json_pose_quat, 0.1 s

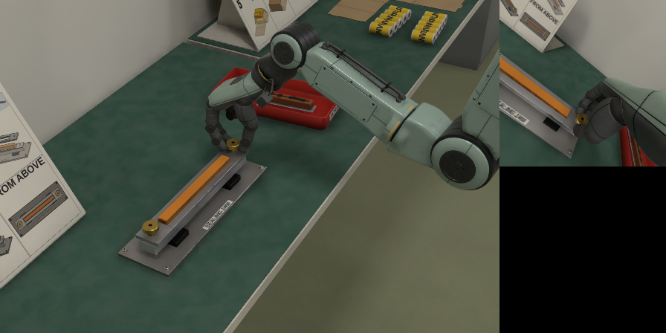R 618 145 922, 0 1 -100, 94 33 0, 20, tips 19 36 148, 31 74 150, 8 75 149, -14 50 68. Camera -263 870 1737, 60 -52 -61, -68 -74 -4
{"arm": {"position": [0.618, 0.145, 0.922], "rotation": [0.002, -0.577, -0.817, -0.002], "gripper": 0.020, "thumb": [0.019, 0.036, 0.148], "index": [0.031, 0.074, 0.150], "middle": [0.008, 0.075, 0.149], "ring": [-0.014, 0.050, 0.068]}}

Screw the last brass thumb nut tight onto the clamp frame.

{"arm": {"rotation": [-0.001, -0.630, -0.777, 0.000], "gripper": 0.004, "thumb": [0.021, 0.046, 0.146], "index": [0.030, 0.069, 0.149], "middle": [0.008, 0.070, 0.148], "ring": [-0.014, 0.051, 0.068]}}
